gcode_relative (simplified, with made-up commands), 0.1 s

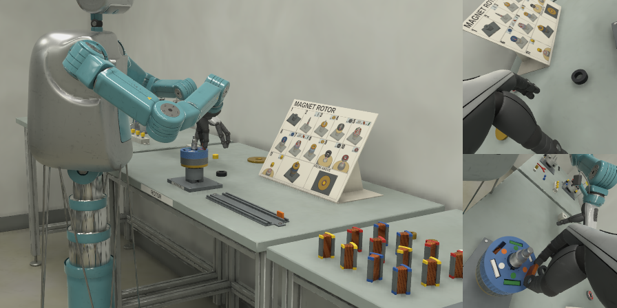R 390 -11 141, 2 0 -100, -27 96 0, 12, tips 16 27 125, 15 63 125, 6 45 63. L 409 230 93, 0 0 -100, -94 34 0, 96, tips 15 13 123, 22 -106 124, 4 -106 125. Base. Camera 430 -2204 551, 2 98 -20, 100 -2 1

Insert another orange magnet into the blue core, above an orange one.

T1 G91 G1 X0.0 Y-0.1 Z-1.6 A0.0 B0.0 C0.0 S0.0
